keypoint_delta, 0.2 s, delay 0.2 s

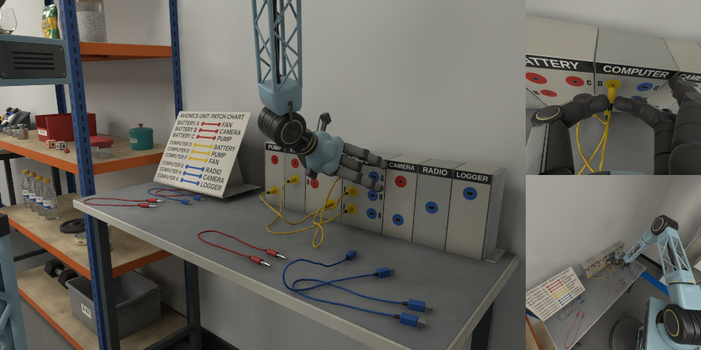R 217 257 1052, 64 53 56, 71 -11 -70, 5, tips 0 -18 159, 30 94 176, 0 10 160, -30 95 176. Base. Camera 412, 0 24 97, 100 1 0

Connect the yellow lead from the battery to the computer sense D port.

R499529488515440524508441532t500521486i500501500m500470476r500499500
